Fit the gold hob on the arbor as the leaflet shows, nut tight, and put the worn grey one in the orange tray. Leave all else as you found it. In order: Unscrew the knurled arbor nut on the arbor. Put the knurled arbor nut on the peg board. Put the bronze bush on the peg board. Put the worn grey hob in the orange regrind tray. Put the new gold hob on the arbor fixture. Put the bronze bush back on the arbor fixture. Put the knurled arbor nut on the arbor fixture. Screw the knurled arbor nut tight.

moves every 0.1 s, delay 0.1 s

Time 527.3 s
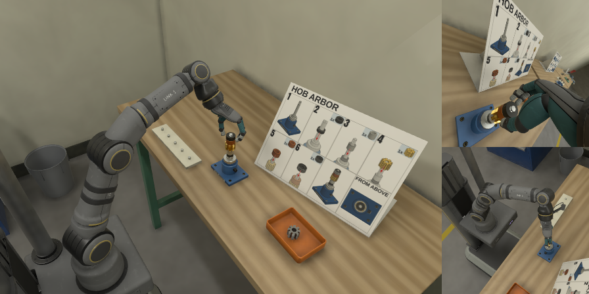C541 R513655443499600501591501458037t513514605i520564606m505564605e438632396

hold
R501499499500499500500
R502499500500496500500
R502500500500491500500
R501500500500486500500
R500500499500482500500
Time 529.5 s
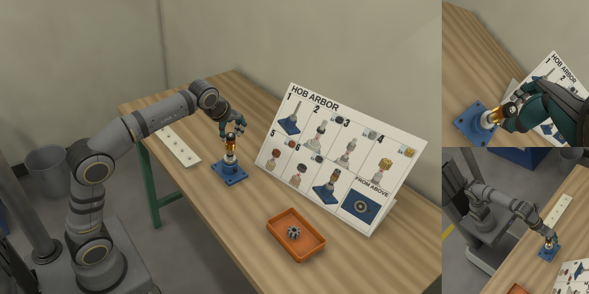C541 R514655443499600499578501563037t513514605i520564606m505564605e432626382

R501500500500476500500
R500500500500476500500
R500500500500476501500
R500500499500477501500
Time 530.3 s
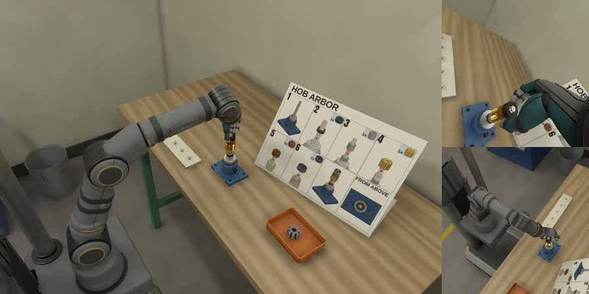C541 R513655444499600499534501594037t513514605i520564606m505564605e440628383

hold
hold
R500500500500500500500
Rt500506500i500494500m501495500
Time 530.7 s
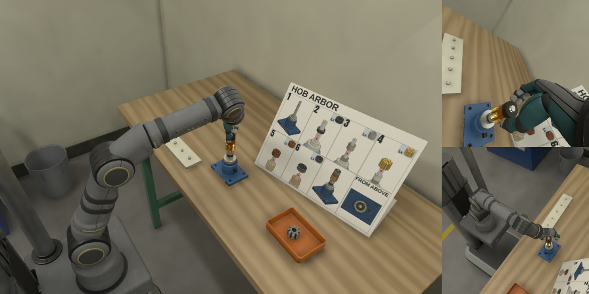C541 R513655443499600499526501597037t513514605i520564606m505564605e443630383

hold
Rt500506500i500493500m500495500
Rt500505500i500493500m500494500
Rt500499500i500493500m500495500
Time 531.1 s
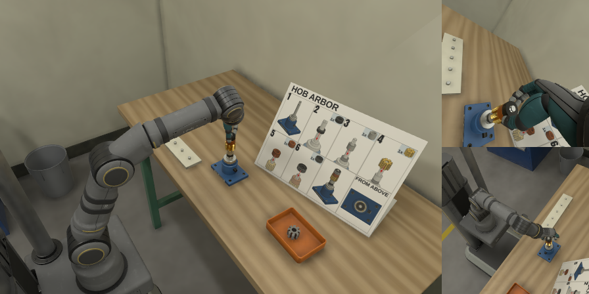C541 R513655443499600499526501597027t513519605i520558606m505559605e442629383

Rt500499500i500498500m500494500
Rt500506499i499496499m500498499
Rt501513497i499494498m500497498
Rt501519495i499491497m499495497
Rm499494497
Ri498490497m500493498
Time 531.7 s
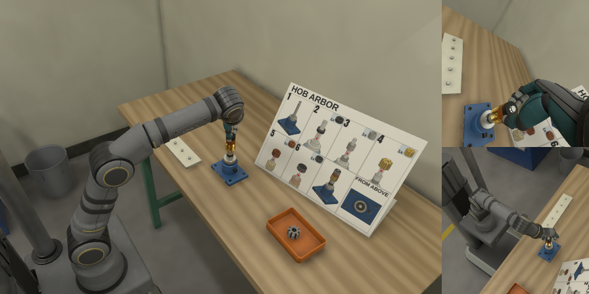C541 R513655444499600499526501597023t513520604i521556606m505556605e442629383

Ri498490497
Rm500493498
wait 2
R500499499500503500500
R500499500500506500500
R500499500500510500500
R500499500500512500500
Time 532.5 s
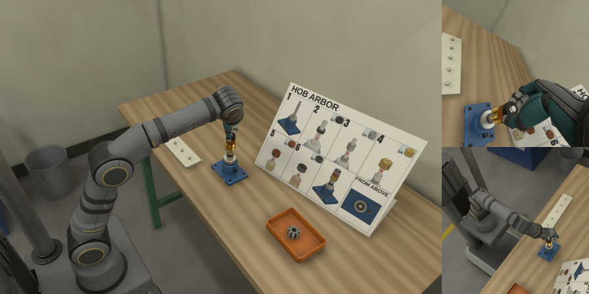C541 R513655444499600499529501596023t512521604i520556606m505556605e442629383

R500499499500515500500
R501499499500518500500
R501499500500519500500
R501499500500520500500t504516496
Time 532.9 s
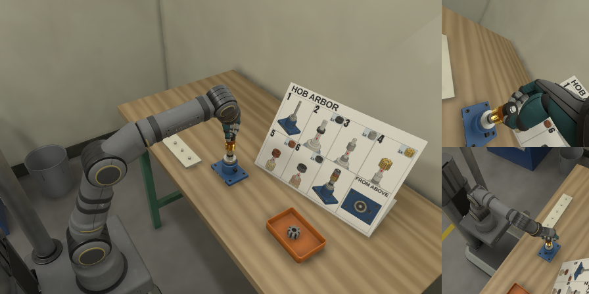C541 R513655444499600499544502590022t511521604i520555606m505557605e438628382

R501499500500519500500
R501499500500519500500
R500500500500519500500
R500500499500519499500t506516496
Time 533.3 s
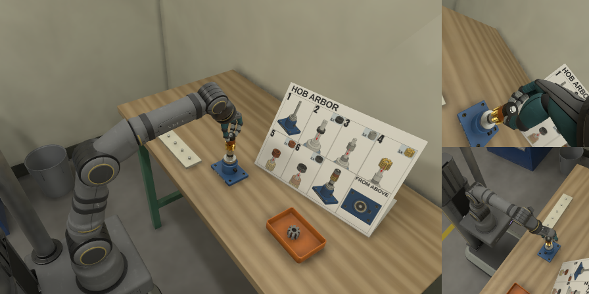C541 R513655444498600499563502578022t510521604i521555606m505556605e434626382

R500499499500516499500
R501499499500512500500
R501499499500508500500t508516496m500492497
R501500499500507500500
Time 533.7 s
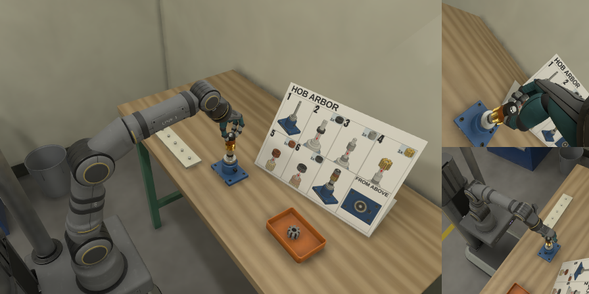C541 R513655444499600500576501565022t510521604i521555606m505557605e432626381

R501500499500506500500
R501500499500507500500
R501500499500507500500
R501500499500500500500
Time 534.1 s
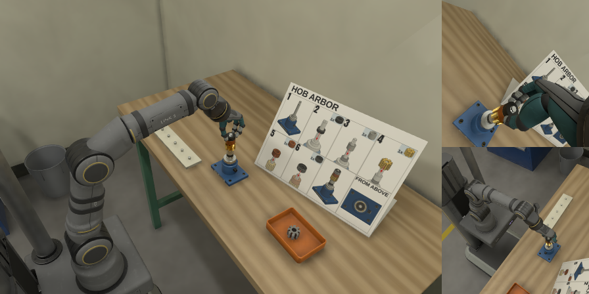C541 R513655443499600500581501559022t510521604i521555606m506556605e431626382

Rt509517496
hold
hold
hold
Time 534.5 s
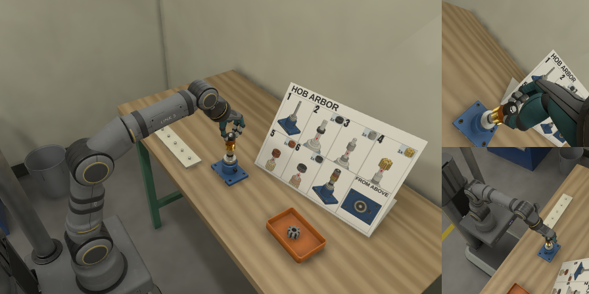C541 R513655443499600500581501559022t512521605i521555606m506556605e431626382

hold
Rt508525491i497486495m499488495
Rt508534485i496481493m499484492
Rt508535484m499483492
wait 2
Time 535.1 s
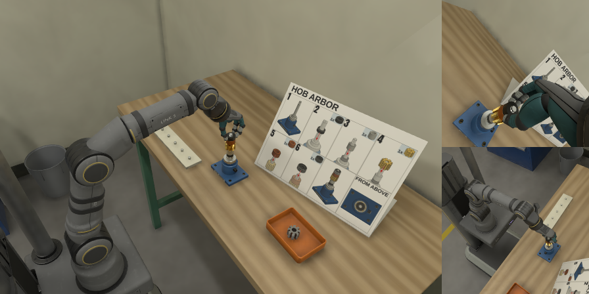C541 R513655443499600500580501559021t512522604i520555606m505556605e431626382

R501499500500502500500
R501499500500504500500
R501500500500506500500
R500500500500507500500
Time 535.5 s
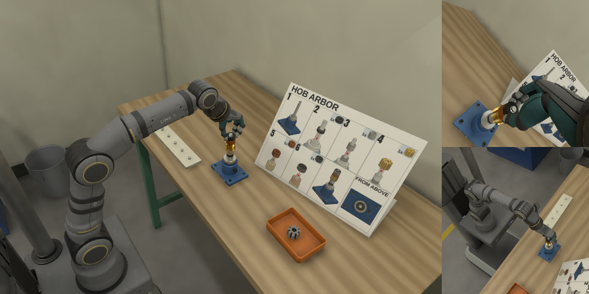C541 R513655443499600500581501558021t512522604i520555606m505556605e431626382

R500500500500507500500
R500500500500507500500
R501500500500506500500
R501501500500506500500
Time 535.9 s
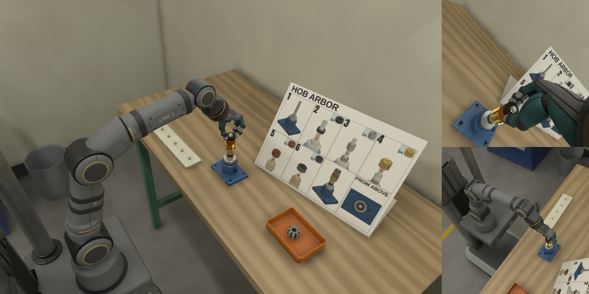C541 R513655444499600500585501552021t511522604i520555606m505556605e431626382

R501500499500507500500
R501500499500507500500
R501500499500507500500
R501500499500506500500
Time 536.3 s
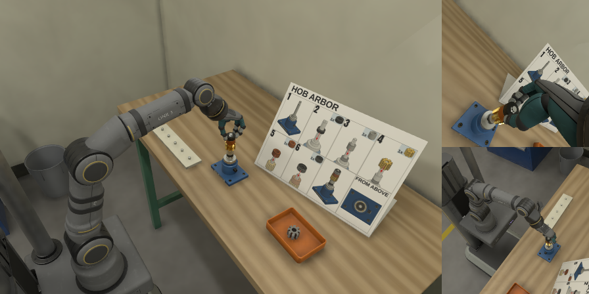C541 R513655444499600500589501546021t511522604i520554606m505556605e431626382

R501500499500507500500
R501500499500507501500t511534484
R501500499500507501500
R502500499500507500500
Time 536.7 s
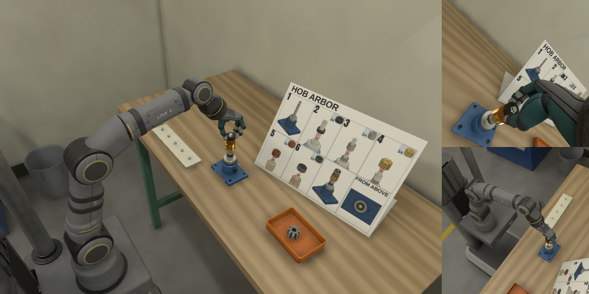C541 R513655444499600500592501540021t510522604i520554606m505557605e431626382

R501499499500507500500
R501499499500507500500
R501499499500507500500
R501499499500507500500
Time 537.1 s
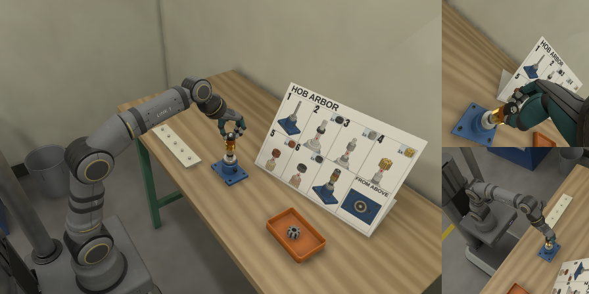C541 R513655444499600501594501534021t510522604i520554606m505557605e431626383

R501500499500507500500t513534484
R501500499500507500500
hold
R501500499500504500500
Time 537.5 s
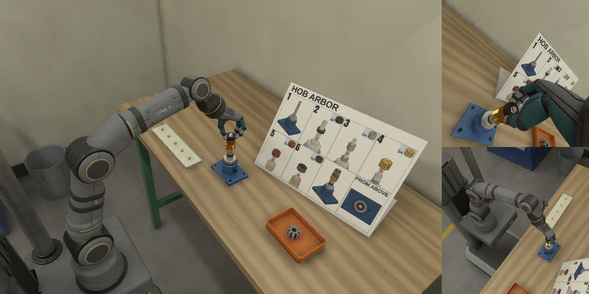C541 R513655444499600501596501527021t510522604i520554606m506557605e431626384

R501500499500503500500
R501499499500503500500
R501499499500503500500
R501499499500503500500
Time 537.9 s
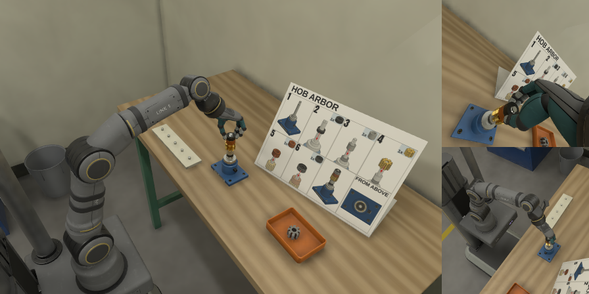C541 R513655444499600501597501524021t510522604i520554606m506557605e431626384

R501500499500504500500t514535483
hold
R501499499500504500500
hold
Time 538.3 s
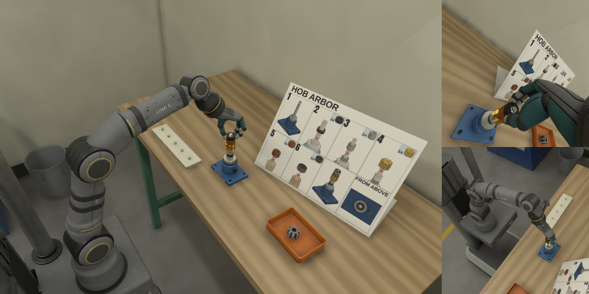C541 R513655444499600501598501522021t510522604i520554606m506557605e431626384

R501499499500503500500
R501499499500503500500
hold
R501499499500503500500
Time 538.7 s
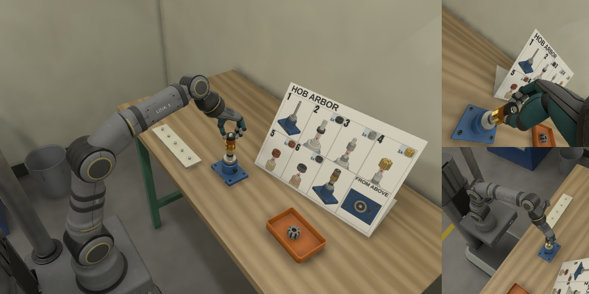C541 R513655444499600501598501520021t510522604i520554606m506557605e431626384

R501499499500504500500
Rt515535483
R501499498500504500500
hold
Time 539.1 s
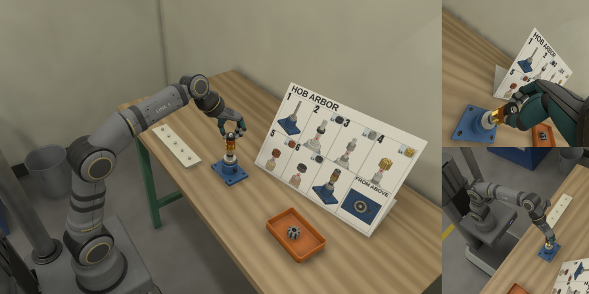C541 R513655444499600501599501517021t510522604i520554606m506557605e431626385

R500499496499503501500t502527487m499481491
R497498496500503501500t491506498m499487494
Rt491500501i499487494
R496498496500503500500
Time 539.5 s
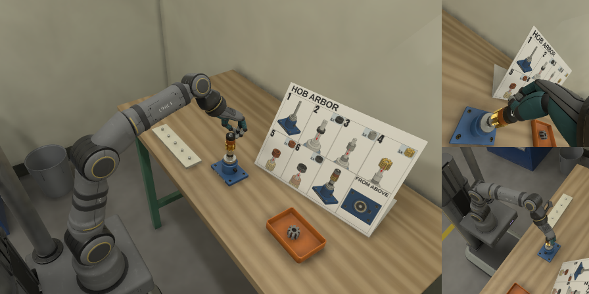C541 R515655444499600501599501514000t525549593i518549604m505552604e432627386

Rt492501500
hold
Ri498488495
R499498498500500500500
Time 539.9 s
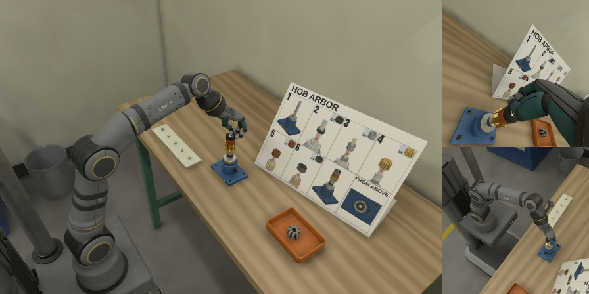C541 R515655444499600501599501512000t525548594i519548604m504552604e432627386

hold
Rt492506498i498484494m500485494
Rt493505497m500485494
R497498497t493506497
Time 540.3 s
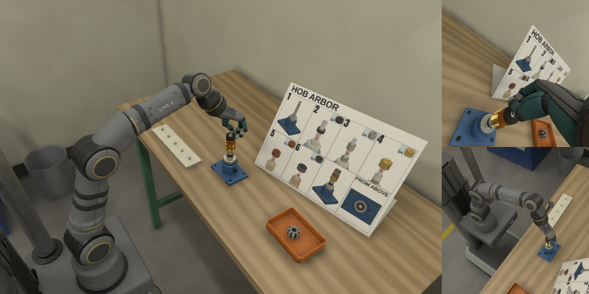C541 R515655445499600501599501512000t524549595i517547604m504550604e433627386

Rt493501499i500487496m501488495
Rt492495502i501492498m502492496
Rt491488505i501496500m502496499
Rt490482507i501500501m501499500
Rt491488505i501497499m500496498
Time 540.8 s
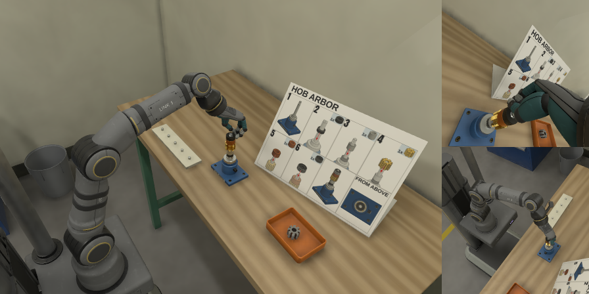C541 R515655445499600501599501512000t524546595i518548606m505550605e433627386

R497498498t492497502i500491496m499492496
R498497498i499490496
R498494498t491495504i499492497m500494497
R498490498t491493505i500494498m500495498
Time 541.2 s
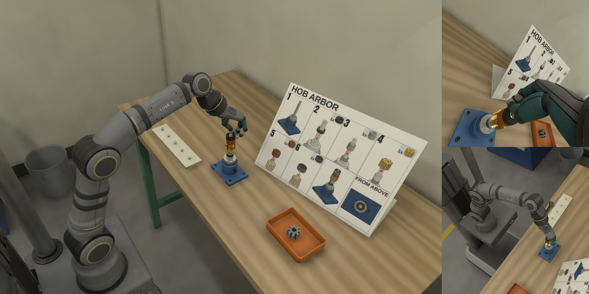C541 R515655445499600501599501512000t524544596i518548606m505550604e433627386

R498486498t490493506
R498485498t491493505i501494498m500496499
R498488499i500495498m500497499
R499491500
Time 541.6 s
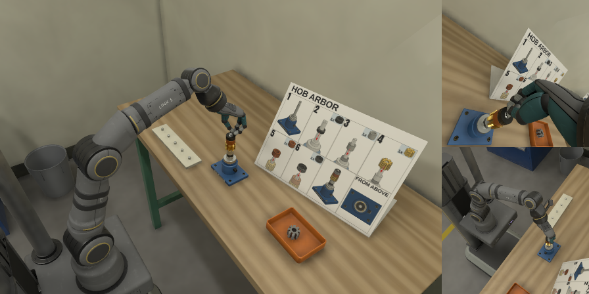C541 R515651444499600501599501512000t515537602i519545605m505546603e434627387

R500495500t499494501i500503500m500505501
Rt499484503i501514501m500514502
Rt499478503i502521501m500519502
Rt499481502i500518501m500516501
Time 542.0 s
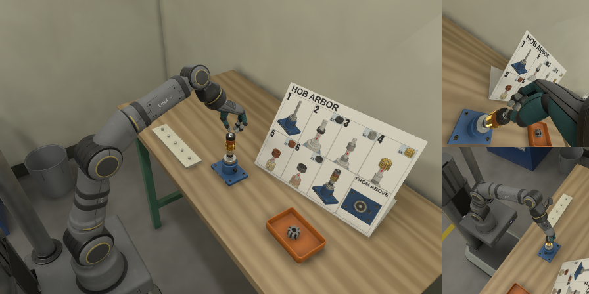C541 R515649444499600501599501512013t513527604i520552605m505554605e434628387

Ri500511500
hold
hold
hold
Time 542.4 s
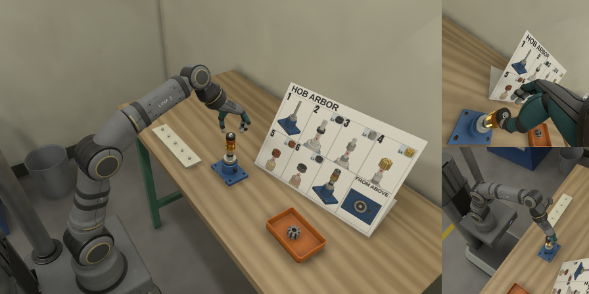C541 R515649444499600501599501512042t513512605i520567606m505567605e434628387

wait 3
R500500499500497500500
R500501499500495500500
R499501498500491500500
R498502499500488500500
R498503499500484500500
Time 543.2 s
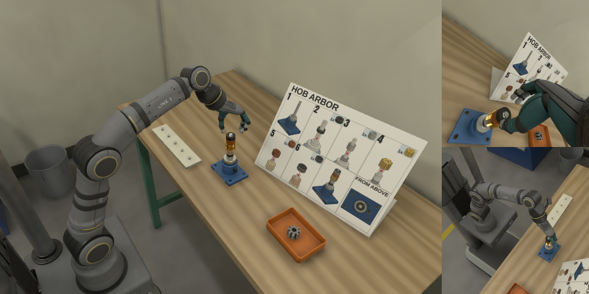C541 R514650444499600501599501517042t512512605i520567606m505567605e433627387

R498504498500482500500
R499505498500481500500
R499505498500481500500
R499505499500481500500
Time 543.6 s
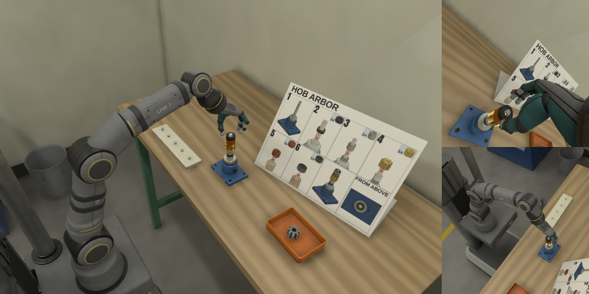C541 R514651444499600500593501536042t512512605i520567606m505567605e432626383

R500506499500481500500
R500506500500481501500
R501506500500481501500
R501506501500483501500
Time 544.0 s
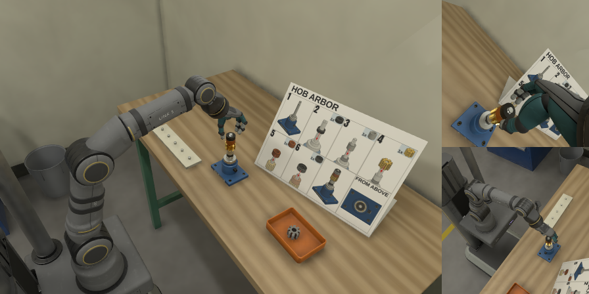C541 R513653443499600500583501556042t512512605i520567606m505567605e431626382

R501505501500484500500
R501504500500487500500
R500503500500490500500
R501502499
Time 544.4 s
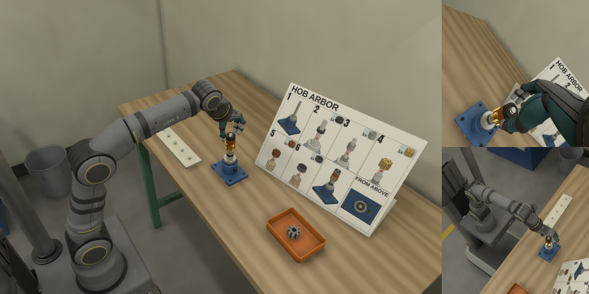C541 R513655444499600500571501571042t512512605i520567606m505567605e433626382

hold
hold
hold
R500500500
hold
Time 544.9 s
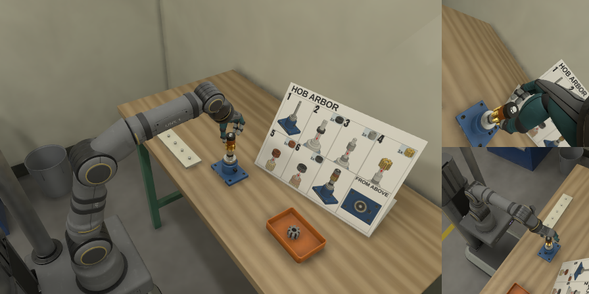C541 R513655444499600499567501574042t512512605i520567606m505567605e433626381

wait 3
R501500499t500507500i500495500m500495500
R501501499
Rt500507500i500494500m500495500
Rt500506500i500494500m500495500
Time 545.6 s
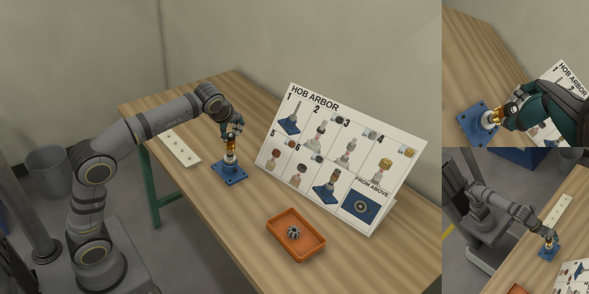C541 R513655444499600499567501574033t513518605i520563606m505563605e433626381

Rt500505500i500494500m500495500
Rt500500499i500494500m500495500
Rt500500499i500494500m500495500
Rt500506498i499497499m500498499
